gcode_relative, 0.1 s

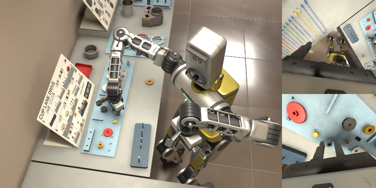R 360 -281 42, 0 0 -100, 8 -100 0, 31. L 331 231 474, 0 0 -100, 0 -100 0, 110. Base. Camera 714 584 1482, -30 -50 -81, -85 52 -1

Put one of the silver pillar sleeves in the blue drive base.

T1 G91 G1 X0.1 Y0.0 Z-1.6
